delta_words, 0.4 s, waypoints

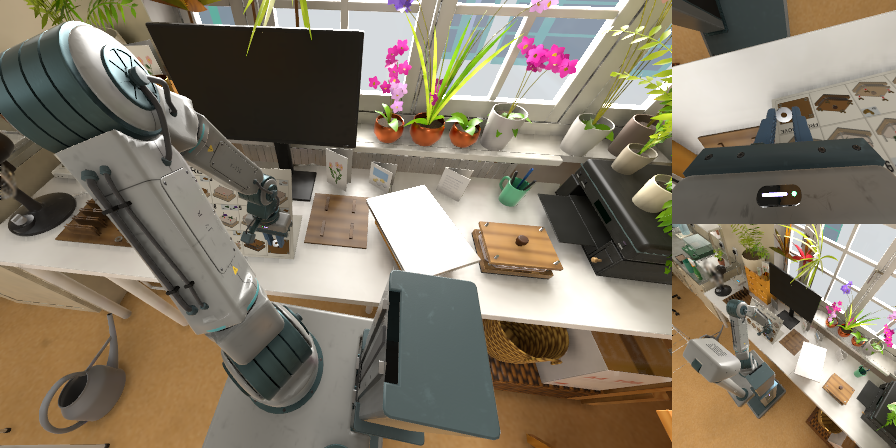R -177 645 426, 0 100 1, -97 0 23, 22. Base. Head -80 53. Camera 774, 0 80 61, 100 0 0

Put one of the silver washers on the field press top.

R right 158 up 13 near 2 ccw 1 close 22 B500500500
